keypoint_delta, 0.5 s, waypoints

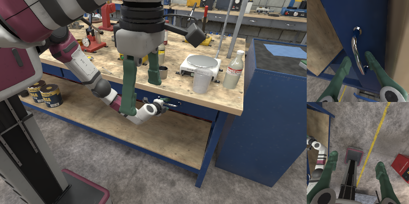R -15 185 282, 0 100 0, -41 0 -91, 100. L 94 605 800, 54 34 77, 14 -94 31, 38. Camera 1379, 2 59 80, 100 -3 0

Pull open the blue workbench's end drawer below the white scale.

R500500500 L500500500496535488506465512
